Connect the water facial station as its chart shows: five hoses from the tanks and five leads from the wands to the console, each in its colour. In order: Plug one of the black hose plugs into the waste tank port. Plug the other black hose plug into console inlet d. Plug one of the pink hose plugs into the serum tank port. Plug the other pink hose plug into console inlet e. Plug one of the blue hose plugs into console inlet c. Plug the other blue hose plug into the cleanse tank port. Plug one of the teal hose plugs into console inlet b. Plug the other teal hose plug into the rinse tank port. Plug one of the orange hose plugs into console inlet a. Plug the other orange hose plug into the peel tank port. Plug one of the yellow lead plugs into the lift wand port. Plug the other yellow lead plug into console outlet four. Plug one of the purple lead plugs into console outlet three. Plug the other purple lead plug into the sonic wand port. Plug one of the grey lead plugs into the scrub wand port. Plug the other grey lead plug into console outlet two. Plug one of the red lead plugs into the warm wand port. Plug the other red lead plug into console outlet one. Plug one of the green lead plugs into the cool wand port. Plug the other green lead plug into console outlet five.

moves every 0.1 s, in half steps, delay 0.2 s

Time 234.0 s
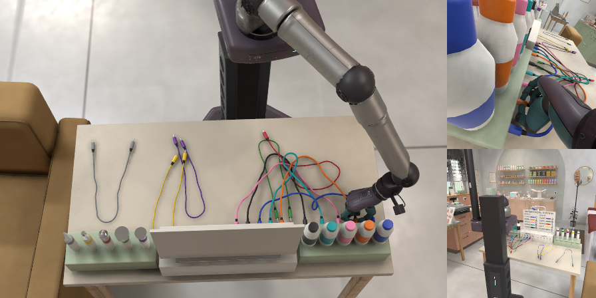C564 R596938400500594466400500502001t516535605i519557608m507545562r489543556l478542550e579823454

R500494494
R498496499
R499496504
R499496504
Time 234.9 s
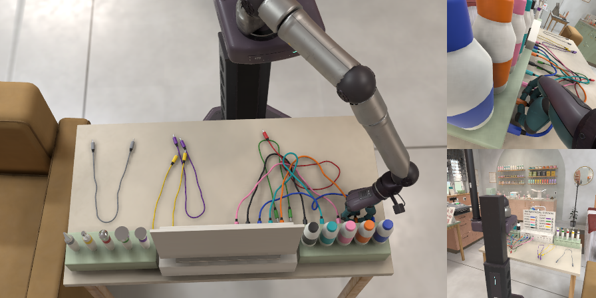C564 R595937401500594466400501502001t517535606i519557608m507545562r489543556l478542550e579822453

Rt500500499i500499500
Rt500498500i499502500
Rt500496500i498504499
Rt500491501i499509499m500499503r500499502l500499501
Ri499509499m500498507r501497503l501498505
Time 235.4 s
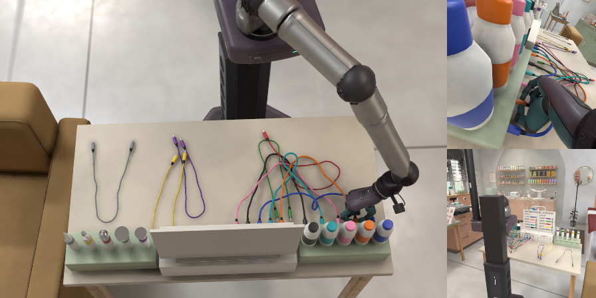C564 R596937400500594466400501502004t517533606i519559609m507545562r489543556l478542550e579821453

Rt500497500i499505500m500498507r500498506l501499504
Rt500498500i499500500m500500506r500499504l501499505
R501490504m500501505l500499504
R499472508i500499500r500500502l500499504
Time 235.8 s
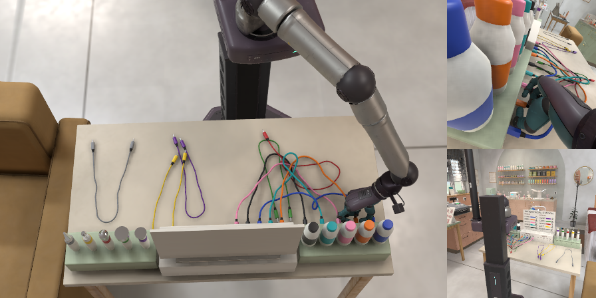C564 R595937400500594466400501502012t517528606i517568608m507543569r490540561l478540555e579821453

R496454522t500497501r500500502
R491440543500498500500t500499501m500500501r500500502
R469440557500484500500t500501500r500500502l501500501e511400512
R434448559499464502500r500500502
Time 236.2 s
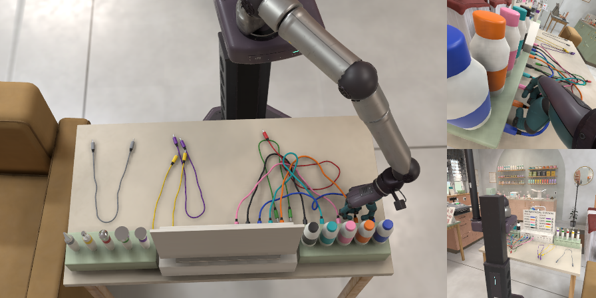C564 R595932402500594466400501502014t517526607i517566608m507544573r490540563l478539559e579817453

R398460553499448502500
R380470546500438500500r500500501
R378476539500438500500
R388480535500442500500
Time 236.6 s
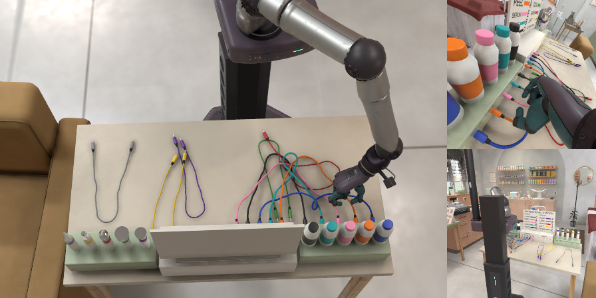C564 R585924411507593465402500480013t517527606i517566608m507544574r490540566l479539560e580798456

R400482530500448500500e537476551
R405482528501452503500
R407484529501454503500e482492485
R410486526502456501500e432488435
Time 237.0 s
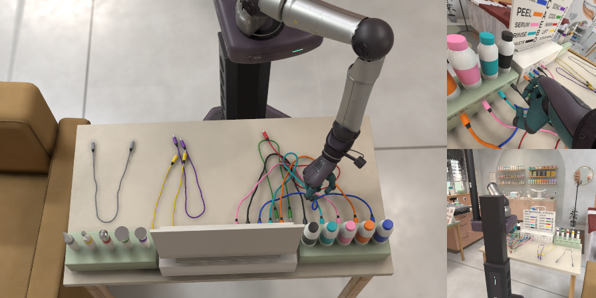C564 R567921416519593469415500448012t517528606i517566608m507544574r490540566l479539560e583788463

R406488526501450498500e380490396
R399488528501442498500e353500388
R389488533499434497500
R383490537499430496500
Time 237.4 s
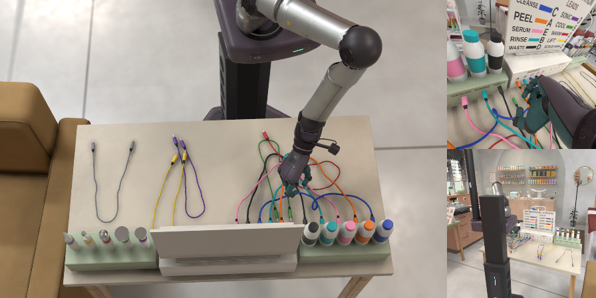C564 R550919421525594477432500426012t517528606i517566608m507544574r490540566l479539560e575786456

R380496540499430496500
R378502539499430496500
R376506539499430497500e379562453
R374510538501430498500e387570464
